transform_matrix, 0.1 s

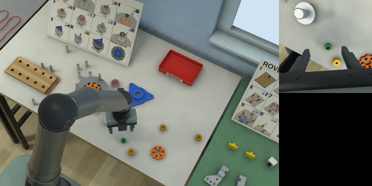R 391 -83 898, 0 0 -100, 62 -78 0, 70. Base. Camera -184 -446 2303, 46 24 -86, 51 -86 3
matrix: 0.783 0.622 0.000 0.391 0.622 -0.783 0.005 -0.083 0.003 -0.004 -1.000 0.898; gripper: 0.070
base: 0.000 0.000 0.000

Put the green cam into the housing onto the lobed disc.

matrix: 0.767 0.641 0.001 0.385 0.641 -0.767 0.004 -0.097 0.003 -0.002 -1.000 0.869
